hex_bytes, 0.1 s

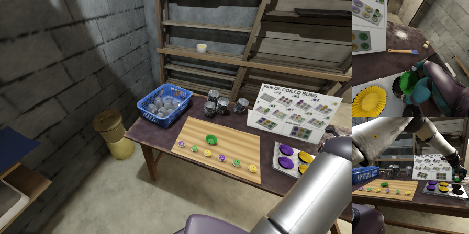R 816 663 345, 0 100 0, 98 0 18, 60, tips 15 8 125, 24 83 125, 6 83 125, -10 41 63, -21 39 56. Camera 744, 0 70 71, 100 0 0

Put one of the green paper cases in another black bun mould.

7FC7FE842800800800678800800800800800800800800800800800800800800800
